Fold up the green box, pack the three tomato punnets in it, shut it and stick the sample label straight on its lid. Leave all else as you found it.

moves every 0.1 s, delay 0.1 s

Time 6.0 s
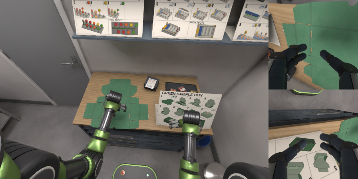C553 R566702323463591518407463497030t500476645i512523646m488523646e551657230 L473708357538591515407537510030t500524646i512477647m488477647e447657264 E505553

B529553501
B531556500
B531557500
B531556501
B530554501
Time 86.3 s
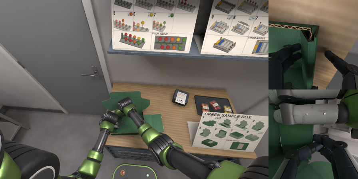C553 R455718346425566495435426482000t500513636i512506645m488503645e530647277 L457730331519597513402519500052t500535646i512465647m488467647e443658242 E505553

R503512497 L500501500t500493500i500499500
L497501500t500495500
L496501500502500500500t500494500
Lt500494500
Lt500494500
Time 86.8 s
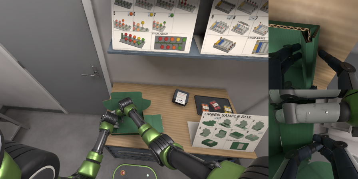C553 R455719347425566495435426482000t500513636i512506645m488503645e531647277 L457730331521597515402521501036t500519646i512465647m488467647e443658241 E505553

R502513497 L500502501502499504500t500494500
R502515497 L501505500503499508500t500494500
R502516497 L501507500505498512500t500498499i500502500m500503499
R502517497 L502509500505498514500t500489494i500510498m500511497
L502508501504498511500t500481489i500517496m500518495
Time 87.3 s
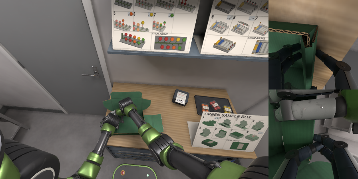C553 R455719347425566495436426482000t500513635i512507645m488504645e531647277 L457731331513597519401513500029t500512646i512465647m488468647e443658240 E505553

Ri500481491 Lt500478487i500519495m500519495
Lt500481489i500513497m500513497
Rt500501500 Lt500483491i500512497m500512497
Lt500484493
L501499501500500500500
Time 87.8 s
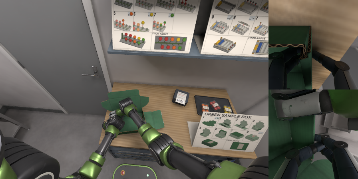C553 R456720347425566495435426482000t500516633i512507646m488505645e531647277 L457733331503597523400503499006t500503641i512478644m488481644e442658241 E505553

Lt500483492i500511497m500510497
L502500501t500491496i500506499m500506499
L504500501t500500499i500501500m500501500
Lt500501499i500500499m500500499
L504499501t500501499i500499499m500499499
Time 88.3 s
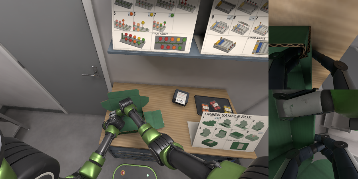C553 R456720347425566495436426482000t500516633i512507646m488506645e531647277 L457732331503597523400503499006t500503642i512478645m488481645e442658241 E505553

L503498501t500498498i500501499m500501499
L502497501t500498499i500500499m500499500
L501497501t500512500i500490501m500490501
Lt500523501i500483502m500482502
Lt500528501i500481502m500485502
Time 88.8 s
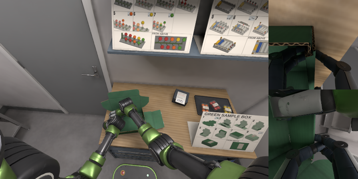C553 R455720347425566495436426482000t500516633i512507646m488506645e531647277 L458732331503597523400503499017t500510643i512474644m488477645e442658241 E505553

Lt500516502i500485501m500493501
Lt500505501i500494500m500501500
Li500503500m500503500
Li500508500m500504500
Li500509500
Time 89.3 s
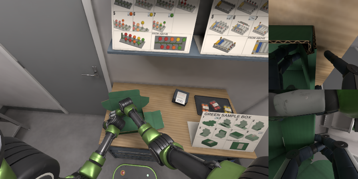C553 R455720347425566495436426482000t500516633i512507646m488506645e531647277 L458731331503597523400503499056t500533645i512456646m488464646e442658241 E505553

Li500509500m500503500
Li500507500
Li500506500m500501500
Li500506500m500502500
hold
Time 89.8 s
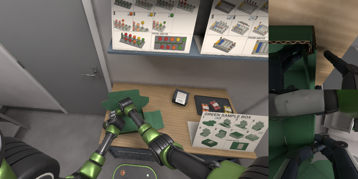C553 R455720347425566495436426482000t500516633i512507646m488506645e531646277 L458731331503597523400503499049t500533645i512466647m488467646e442658241 E505553

Li500504500
L500498501499498497500t500496501i500501500m500505500
L502495502497496491500i500499500
L502493502497495487500t500489500m500511500
L501494502497497487500t500488500m500512500
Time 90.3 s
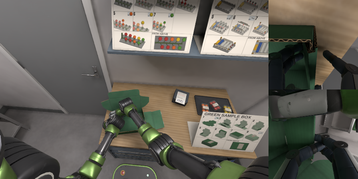C553 R455720347425566495436426482000t500516633i512507646m488506645e531646277 L458730331506597522400507497043t500530646i512469647m488472647e442658241 E505553

L499496501498499491500t500494500m500499500
L497499501t500495500
Lt500495500
Lt500495500
R503507496499498499500 Lt500495500
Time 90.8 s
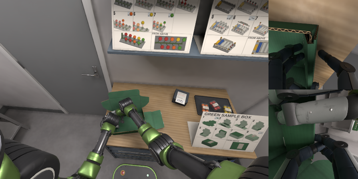C553 R455720347425566495436426482000t500516633i512507646m488506645e531646277 L458729332517597519402519494031t500518646i512468647m488473647e443658240 E505553

R505494497499494499500 Lt500495500
R509481498499492499500 L500500500499500501500t500495500
R514472498 L501500500499499503500t500495500
R527468501500498500500t500505497i500484492 L501500499500499504500t500495500m500501500
R546473502500502500500t500501500i500489495m500491496 Lt500499500i500501500
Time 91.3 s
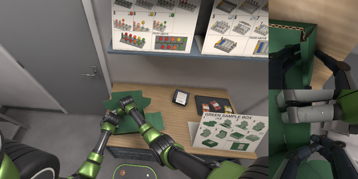C554 R458716345426567490436426479000t500512636i512503645m488501644e533647275 L458729331517597519402518494025t500512646i512468647m488471647e443657239 E505553

R562481504500504500500t500501500i500490495 Lt500492496i500508498m500508498
R572488506499505501500t500500501m500492496 Lt500484491i500515497m500516496
R574493507499505501500t500499501i500491496m500493496 Lt500477486i500520494m500522493
R575497508500506500500 L501500500t500481488m500518494
R574501509500506500500 Lt500484491i500514496m500517495
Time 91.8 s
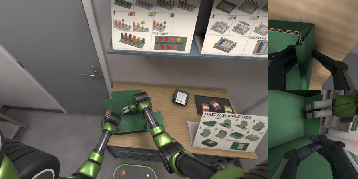C554 R483707348426567493435426482000t500511637i512502645m488500644e544652269 L458729331514597519401515493007t500502642i512477645m488478645e443658240 E505553

R574504509500506500500t500501500i500490495m500492496 Lt500486493
R562506507500505500500
R539504504 Lt500485492i500512497
R518502501i500491495m500493496 Li500513496m500516494
Rt500500501
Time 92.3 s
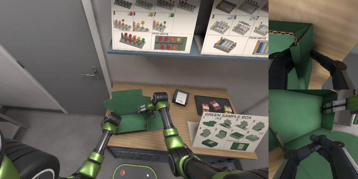C554 R510708352425566498435426487000t500510636i512501645m488500644e552654265 L458729331514597519401515493004t500500642i512479645m488480645e443658240 E505553

hold
Rt500501500
hold
hold
L501499498
L501499497
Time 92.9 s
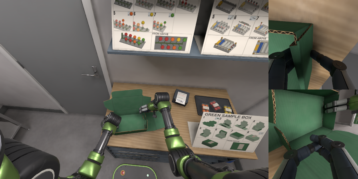C554 R512708352425567499434426487000t500510636i512501645m488500644e552654265 L458729331514597519401515493003t500500642i512479645m488480645e443658240 E505553

hold
hold
hold
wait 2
Lt500485493i500514496m500517494
hold
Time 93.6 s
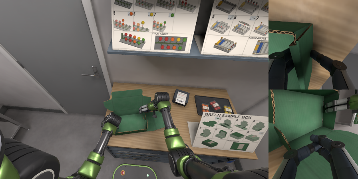C554 R512708352425567499434426487000t500510636i512501645m488500644e552654265 L458729330514597519401515493003t500500642i512479645m488480645e443658239 E505553

hold
Lt500485491i500515494m500518493
L500499499
hold
R501505502500499500500
R503517507500498500500
R504525509500497500500
R503525505
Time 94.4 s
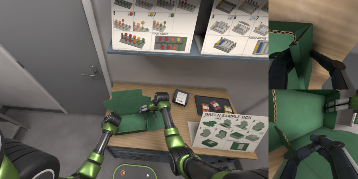C554 R512710353425567498434426487000t500510636i512501645m488500644e552654266 L458729330514597519401515493003t500500643i512479645m488480645e443658239 E505553

R502520500
R501515494
R501512492
R501510491m500492496 Lt500486492
R500510492i500490494 L500501499499500501500
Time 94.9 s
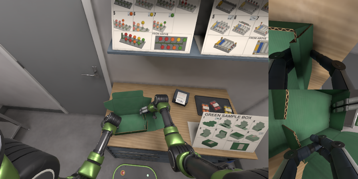C554 R513718354425566496435426485000t500511636i512501645m488500644e552653268 L458729330514597519401515493003t500500643i512479645m488480645e443657239 E505553

Ri500490495 L500503500499500504500
R499506497 L500505500499500506500
L500506500499500508500
Rt500498501i500491495m500492496 L501506500499500507500
Rt500498502m500493496 L500505500499500505500
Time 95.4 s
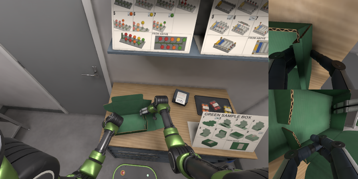C553 R513720353426567497434427485000t500512636i512502645m488501644e552653268 L458730331508598518401509493003t500500643i512479645m488480645e443658242 E505553

Rt500499501i500490495m500492496
R499505499t500501500i500488494m500490495
Ri500489494m500491495
Rt500500501i500490495
Rt500499501m500491496
Rm500492496
Rt500497502i500491496m500493497
Rt500498502
Rm500492496
Rt500497503i500492496m500493497
Rt500495503i500493496m500494497
Rt500494504i500494497m500495498
hold
Rt500496503i500491496m500493497
Rt500495503i500492496m500494497
Lt500487493i500516495
hold
Rt500497503i500491496m500493497
Rt500498502i500490495m500492496
